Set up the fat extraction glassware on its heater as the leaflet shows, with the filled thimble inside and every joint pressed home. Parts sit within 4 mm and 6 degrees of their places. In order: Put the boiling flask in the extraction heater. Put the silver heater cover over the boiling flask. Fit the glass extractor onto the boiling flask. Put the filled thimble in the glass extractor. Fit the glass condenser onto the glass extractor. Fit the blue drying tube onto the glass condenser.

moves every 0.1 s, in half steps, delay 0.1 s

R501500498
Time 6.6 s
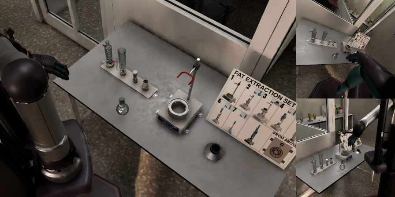C555 R418729429500600500595500531096t515488623i521606624m504606625r487607622l472604602e440637354

R501504498
R501514498e500514500
R501528498e500532500
R501546498e500546500
R501560498e501552506
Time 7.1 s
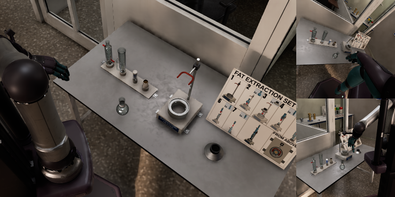C555 R418731429500600500595500531096t515488623i521606624m504606625r487607622l472604602e440639355

R501562498e502554508
R499560497e501554506
R499556497e501554503
R501554498e502554501
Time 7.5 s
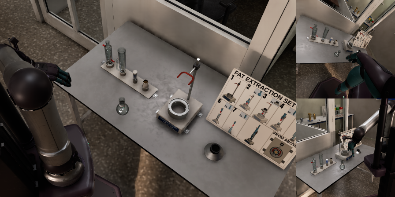C555 R418741429500600500595500531096t515488623i521606624m504606625r487607622l472604602e440648355

R501552498e500554500
R501554498e500554500
R501552498e500554500
R501552498e500554500
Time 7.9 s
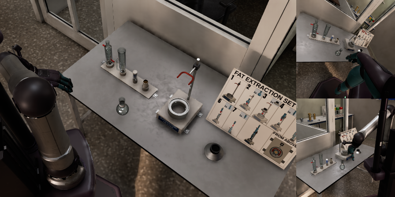C555 R418750429500600500595500531096t515488623i521606624m504606625r487607622l472604602e440657356

R501552498e500554500
R501546498e501554496
R499534497e500548490
hold
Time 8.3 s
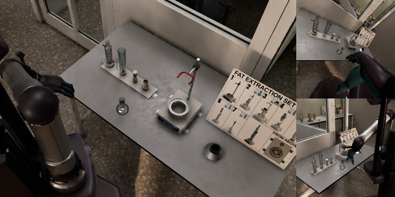C555 R418760429500600500595500531096t515488623i521606624m504606625r487607622l472604602e440668355

hold
hold
hold
hold
R501500498r500497501
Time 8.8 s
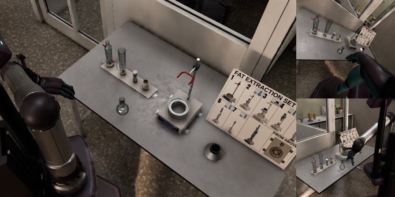C555 R418761429500600500595500531096t515488623i521606624m504606625r487607622l472604602e440670354

Ri501500500m501500500r500476499l501488505
Ri502500500m502500500r501442481l505457504
Rr502439455l507437481
Rr502460450l506449455
Ri501500500l502477457
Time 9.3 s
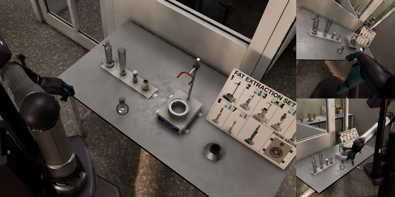C555 R418761429500600500595500531096t515488623i523605624m506606625r488552604l476562606e440670354

Rr501499488l500497475
Rl500500494
R501500498r501501495l501500496
R504502498503502499500
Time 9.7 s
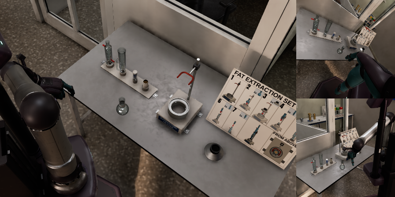C555 R418761429500600500595500531096t515488623i524605624m506606625r490540571l478538562e440670354

R510504500506504499500t500501500i500499500m500499500
R519512501514508497500
R529518500521512497500i500498501
R538524501529516496500t500502501m500498500
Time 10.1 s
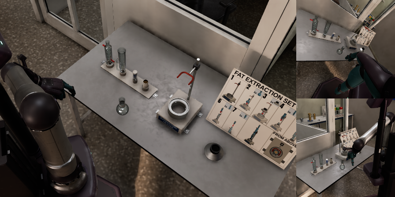C555 R420762429501600503596498529096t515489623i524604624m506606625r490541566l479539560e440670354

R545528501535518495500t500503501i500498501m500497500
R549532502538520494500
R551534503538522494500t500504501m500499500
R551536503538522494500t500511502i500496501m500496500r500500499l500500499
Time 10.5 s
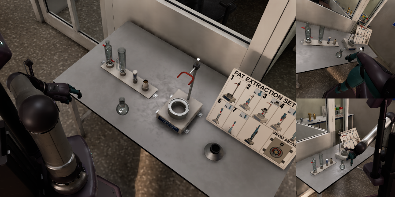C555 R428767431505597523598490517096t515492624i524603625m506603625r490541566l479539560e440670353

R551536503538522494500t500502500i500497500r499500500l500501500
R549536502538522494500t500511502i500496501m500494501r500500499l500500499
R548536501538522494500t500497499i500502499m501499500
R547536502538522494500t500504500i500499500m500497500
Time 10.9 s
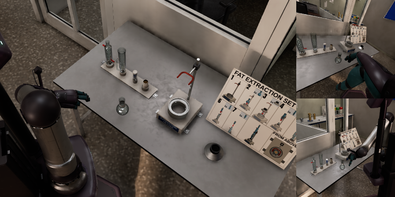C555 R435772432512591540599486504086t515498625i523599626m506599625r490540566l479539559e441670357

R547536502538522494500t500495498i500502499m500500499r500500501l500500501
R547536505538522494500t500504500i500498500m500497500r500500501l500500501
R547536505539522492500t500517501i500491501m500490500r500500498l500501498
R547536505539522492500t499500500i500496500m500498500r499500500l501500500
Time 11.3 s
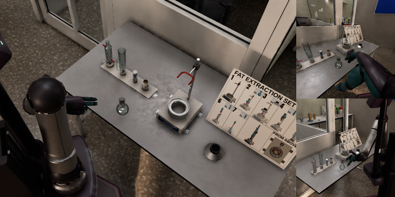C555 R445779434522578558598483486082t515500625i523599626m506596625r490540566l479539559e441673374

R547534505541522494500t500508500i500496501m500495500r500500499l500500499
R545534504539520495500t500491499i500501499m500503500r500500502l500500501
R547536505539520495500t500495499i500502499m500499500r500500501l500500501
R547536505538522494500t500504500i500497500m500496500r500500499l501500500
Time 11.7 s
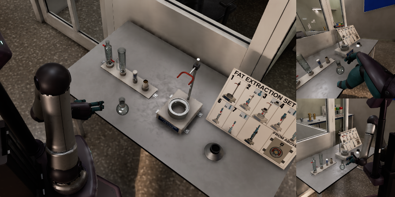C555 R453784436533563571594485470073t515505625i523593626m506592625r490540566l478539559e441680391

R547538505538522494500t500500499i500497500m500499500r499500500l500500501
R547538505539522492500t501511500i500494500m500494499r500500499l500500499
R546538507539522492500t500498499i500502499m501500500
R546538507539522492500t500498500i500499500m501500500r500500501l500500501
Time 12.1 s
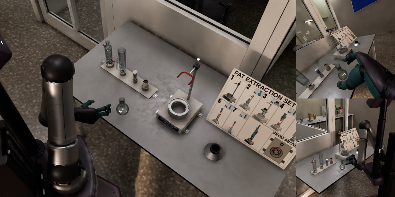C555 R460789437542548577590489457068t515506625i523590626m506589625r490540565l478539559e439688404

R546536507538522494500t500497500i500498500m500501501r500500501
R543534505534520496500t500499500
R535528505529516496500
R525518502519512496500l501500500
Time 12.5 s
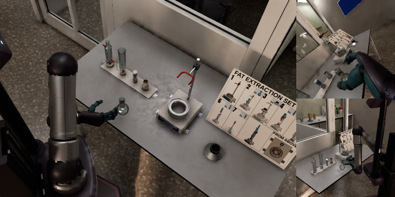C555 R469795439555527579583497444068t515505625i523588626m506588626r490540566l478539560e438702419

R516510501511506498500
R507504500
hold
hold
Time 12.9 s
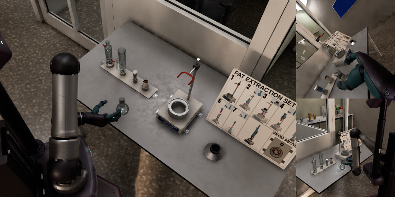C555 R472797439558521579581500441067t515505624i523588626m506588626r490540566l479539560e439705421

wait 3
R499498497
hold
hold
R502502501
R507506504t500503500i500497500m500497500
R516514516t500511500i500495500m500494499r500500499l500500499
R527522528t500504500i500496500m500495500r500500499
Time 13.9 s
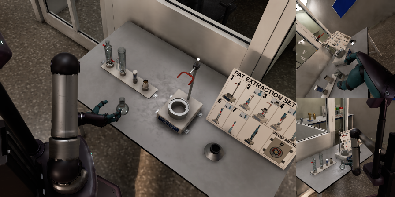C555 R472797440558521579581500441067t515506624i523587626m506588626r490540566l479539560e439705421

R535526538t500504500i500496500m500496500r500499500
R539528543t500510499i500494499m500494499r500500499l500500499
R537524542t500503500i500496500m500495500r500500501l500500501
R531518536t500503500m500497500
